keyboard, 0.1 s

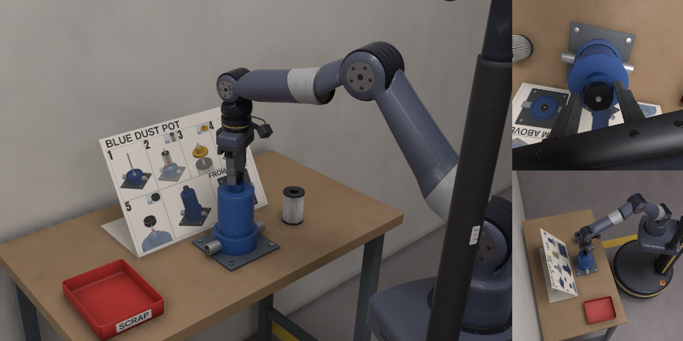R -33 665 1306, 1 100 0, -37 0 -93, 45. Camera 866, 1 45 89, 100 -2 0

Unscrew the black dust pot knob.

> e12
